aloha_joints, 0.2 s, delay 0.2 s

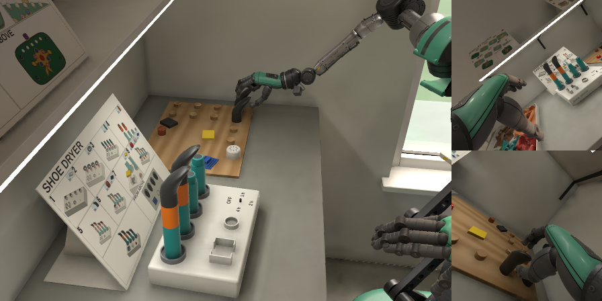R joints 69 111 -108 95 -60 -30 165, 361 -707 95, 51 -31 -80, 68 -42 60, 44, tips 15 17 124, 23 76 125, 6 76 125, -10 40 66, -21 39 59. L joints 32 43 5 105 91 -65 -33, 553 245 312, 41 -46 -79, -52 59 -62, 96, tips 15 12 123, 21 -106 124, 4 -106 125, -13 -107 122, -28 -104 102. Torso joints 248. Base. Camera 988 580 806, -33 -77 -54, -92 39 1
[0.564, 0.757, 0.085, 1.827, 1.593, -1.142, -0.577, 1.00, 0.015, 0.012, 0.123, 0.021, -0.106, 0.124, 0.004, -0.106, 0.125, -0.013, -0.107, 0.122, -0.028, -0.104, 0.102, 1.202, 1.939, -1.882, 1.665, -1.051, -0.518, 2.871, 0.46, 0.015, 0.017, 0.124, 0.023, 0.076, 0.125, 0.006, 0.076, 0.125, -0.010, 0.040, 0.066, -0.021, 0.039, 0.059, 0.248, 0.000, 0.000, 0.000]

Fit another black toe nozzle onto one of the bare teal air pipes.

[0.563, 0.757, 0.085, 1.827, 1.593, -1.142, -0.577, 1.00, 0.015, 0.012, 0.123, 0.021, -0.106, 0.124, 0.004, -0.106, 0.125, -0.013, -0.107, 0.122, -0.028, -0.104, 0.102, 1.204, 1.881, -1.904, 1.604, -1.059, -0.534, 2.899, 0.46, 0.015, 0.016, 0.124, 0.023, 0.076, 0.125, 0.006, 0.077, 0.125, -0.010, 0.040, 0.066, -0.021, 0.039, 0.059, 0.248, 0.000, 0.000, 0.000]
